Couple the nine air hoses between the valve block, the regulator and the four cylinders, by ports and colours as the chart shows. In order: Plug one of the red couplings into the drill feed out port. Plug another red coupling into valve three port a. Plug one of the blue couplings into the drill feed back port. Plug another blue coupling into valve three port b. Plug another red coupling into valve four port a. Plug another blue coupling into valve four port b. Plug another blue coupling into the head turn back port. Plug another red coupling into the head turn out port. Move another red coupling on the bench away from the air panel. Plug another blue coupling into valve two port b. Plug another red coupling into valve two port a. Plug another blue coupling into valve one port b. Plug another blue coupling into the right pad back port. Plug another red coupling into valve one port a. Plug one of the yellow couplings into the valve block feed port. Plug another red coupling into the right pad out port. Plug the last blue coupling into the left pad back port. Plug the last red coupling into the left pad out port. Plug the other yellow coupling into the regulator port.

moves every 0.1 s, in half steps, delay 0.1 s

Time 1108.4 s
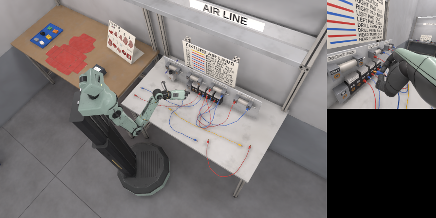C559 R476927530542579544589473462000t523542628i525567631m508554576r487551568e368935464

R517572530491524485500
R517572530492520489500
R517570526490516492500t501510495i502490494
R514572522491514495500t501511495i502489494
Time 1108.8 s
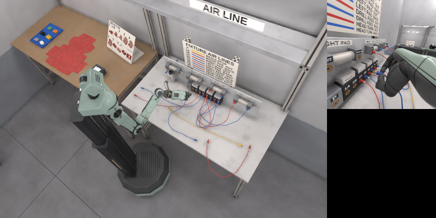C559 R481943536557577530578462450000t523542628i525567631m508554576r487551568e370934468

R512574520493512497500t501510496i502491495
R514572520493510497500t501506498i501494497
R517570526493510497500t501507497i502493496
R522564531493512497500t501509496i502491495
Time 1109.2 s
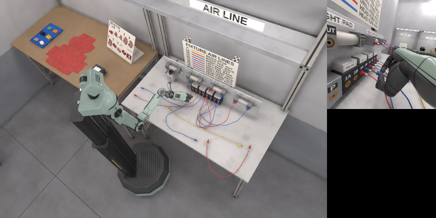C559 R485959540561576520572457446000t523541629i525567631m508554576r487551568e374932476

R525544536493510497500t501511495i502490494
R527522540496506499500t501512494i501489493
R524508534
R519502525i502489494
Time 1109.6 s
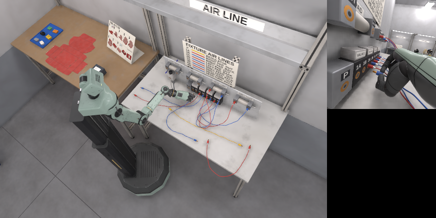C559 R491968548564576513567453443000t523542629i525567631m508554576r487551568e382927487

R508498513t501510495i502490495
R502498502t501509496i502491496
Rt501505497i501495497r500501499
Rt501505498
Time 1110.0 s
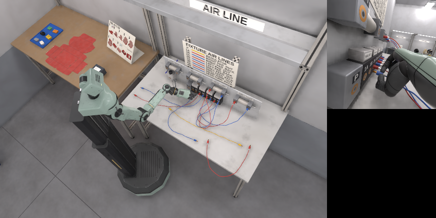C559 R493968551564576513568453443000t523542629i525567631m508554576r487552568e383926489

hold
hold
hold
hold
